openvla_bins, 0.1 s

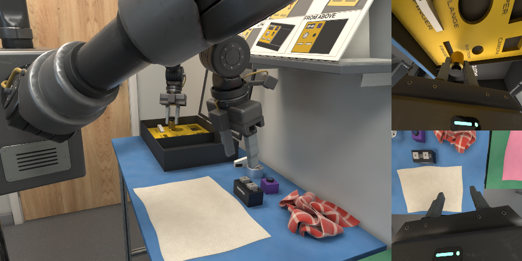R 93 51 585, 21 88 42, 55 25 -80, 60. L -104 -39 1240, -6 100 -5, 99 5 -12, 29. Base. Camera 434, 1 -95 -30

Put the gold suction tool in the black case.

128 128 128 128 128 128 140 138 132 129 128 128 128 35 128 128 128
